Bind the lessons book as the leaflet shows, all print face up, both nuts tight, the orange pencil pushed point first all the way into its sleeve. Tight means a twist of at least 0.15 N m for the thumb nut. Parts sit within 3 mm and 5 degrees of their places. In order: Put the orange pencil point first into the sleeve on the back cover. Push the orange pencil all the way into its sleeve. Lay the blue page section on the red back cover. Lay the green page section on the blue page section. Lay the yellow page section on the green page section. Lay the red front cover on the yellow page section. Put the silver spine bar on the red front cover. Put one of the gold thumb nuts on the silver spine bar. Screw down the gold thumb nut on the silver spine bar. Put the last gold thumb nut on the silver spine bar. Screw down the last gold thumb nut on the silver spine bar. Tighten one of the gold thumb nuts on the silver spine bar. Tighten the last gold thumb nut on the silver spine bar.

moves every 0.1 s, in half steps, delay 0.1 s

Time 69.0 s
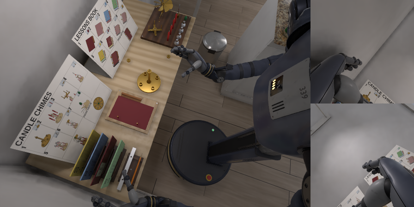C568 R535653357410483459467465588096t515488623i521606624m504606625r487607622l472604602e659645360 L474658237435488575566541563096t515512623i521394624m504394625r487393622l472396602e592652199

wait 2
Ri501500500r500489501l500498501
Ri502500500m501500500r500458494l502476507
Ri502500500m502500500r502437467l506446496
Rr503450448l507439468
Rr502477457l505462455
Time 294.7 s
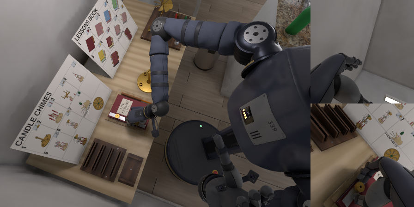C568 R489713305500600501402501480031t515524624i524570625m506569625r490541561l479539556e516626384 L537571252470430565489570570096t515512623i521394624m504394625r487393622l472396602e591683218

R500498503497414500500
R497498502497458500500r500500502l500500502
Rr500500501
hold
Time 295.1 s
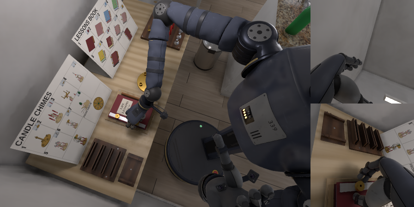C568 R489713306500600500424500435031t515524624i524570625m507569625r490540566l478539558e517619388 L537571252470430565489570570096t515512623i521394624m504394625r487393622l472396602e591683218

Rt500508500i500492500m500493500l501500501
R502500499t500511500i500488500m500489500
Rt500501500i499499500m499500500
Rt501506498i499498499m500498499r500500499l500500499
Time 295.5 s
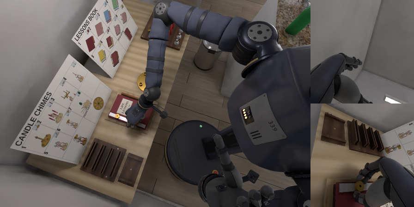C568 R489713306500600500424500435017t515530624i524562626m507562625r490540566l479539559e517619388 L537571252470430565489570570096t515512623i521394624m504394625r487393622l472396602e591683218

Rt502514496i499495498m500496498r500500497l500500497
Rt502520494i499490497m500491497
Rr500500497l501501497
Rt502518494m499492497r500500497l501501498
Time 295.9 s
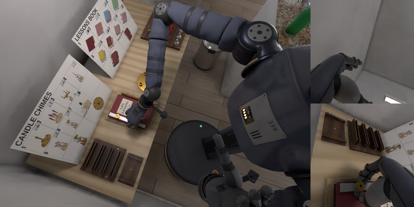C568 R489713306500600500424500436015t515532624i524562625m506562624r490540563l479539557e517619388 L537571252470430565489570570096t515512623i521394624m504394625r487393622l472396602e591683218

Ri498492497r500500497l501501498
Rt503518494r500500497l500500498
Rr500500497l500500498
hold
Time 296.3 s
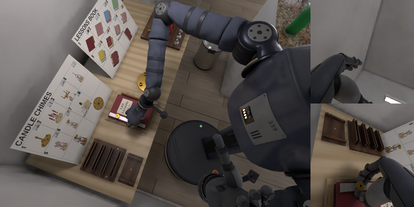C568 R489713306500600500424500436014t514532624i523562625m506561624r490540560l479540554e517619388 L537571252470430565489570570096t515512623i521394624m504394625r487393622l472396602e591683218

R499498498m500494498r500501498l500501498
hold
hold
R499500498500546500500r499501499l500501499e500528490
R498500497500592500500
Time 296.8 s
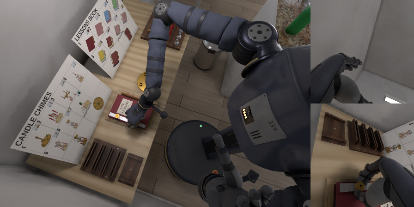C568 R489713306500600500421500438014t515532624i523562625m506561624r490541558l479541552e517621387 L537571252470430565489570570096t515512623i521394624m504394625r487393622l472396602e591683218

R499500498501612502500e489566451
R499500498501612502500r500501499
R497500500501614502500e484562423
R497500500500614500500
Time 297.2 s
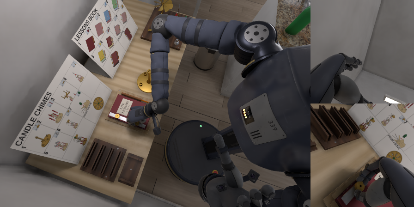C568 R489713306500600499401500514014t514532624i523562624m506561624r490542557l478542551e515635375 L537571252470430565489570570096t515512623i521394624m504394625r487393622l472396602e591683218

R497500500502614499500e493556419
R498500501503614500500
R498500501503614500500e504548428
R500500500502606499500t503514496i500494499m500495498
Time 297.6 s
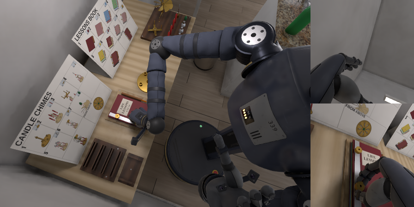C568 R489713305500600499444500583014t514532624i523562624m506561624r490542556l478542551e515646359 L537571252470430565489570570096t515512623i521394624m504394625r487393622l472396602e591684219

R500500500502566499500t501505499i500498500m500498500e503518463
R498500501502516499500t500499500i500501500m500501500
R498500501501458502500t500497500i499502500m500502500
R498500501498414501500t500497500i499503500m500503500
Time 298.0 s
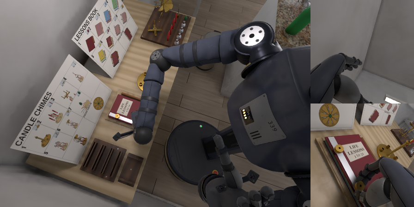C568 R489713305500600500474500597017t514530624i523563625m506562625r490542556l478542551e515647357 L537571252470430565489570570096t515512623i521394624m504394625r487393622l472396602e591683218

R501500502500392500500t500496500i500504500m500504500e490454561
R501500502500388500500t501495500i500504500m500506500r500500503l500498504
R500502500500390500500i501504500r500499504l500499503e501446573
R500502500500390500500r500498507l501498506
